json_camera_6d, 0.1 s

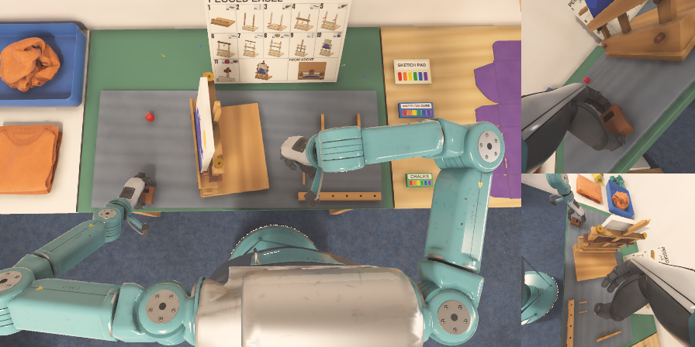R 95 -10 789, 25 39 88, -70 -56 45, 32, tips 15 24 124, 24 71 125, 6 71 125. L -365 64 1119, -1 17 98, -14 98 -17, 49, tips 15 -14 124, 23 -78 126, 6 -78 125. Base. Camera 1154, 0 -18 -98
{"right": {"position": [0.095, -0.010, 0.789], "rotation": [-0.666, 0.734, -0.133, -0.701, -0.555, 0.447], "gripper": 0.032, "thumb": [0.015, 0.024, 0.124], "index": [0.024, 0.071, 0.125], "middle": [0.006, 0.071, 0.125]}, "left": {"position": [-0.365, 0.064, 1.119], "rotation": [0.991, 0.135, -0.012, -0.135, 0.976, -0.173], "gripper": 0.049, "thumb": [0.015, -0.014, 0.124], "index": [0.023, -0.078, 0.126], "middle": [0.006, -0.078, 0.125]}, "base": [0.000, 0.000, 0.000]}

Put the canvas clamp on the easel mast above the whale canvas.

{"right": {"position": [0.096, -0.010, 0.788], "rotation": [-0.666, 0.734, -0.133, -0.701, -0.555, 0.447], "gripper": 0.033, "thumb": [0.015, 0.024, 0.124], "index": [0.024, 0.071, 0.125], "middle": [0.006, 0.070, 0.125]}, "left": {"position": [-0.345, 0.037, 1.094], "rotation": [0.982, 0.190, 0.011, -0.185, 0.968, -0.167], "gripper": 0.034, "thumb": [0.016, -0.033, 0.122], "index": [0.023, -0.069, 0.124], "middle": [0.006, -0.068, 0.123]}, "base": [0.000, 0.000, 0.000]}
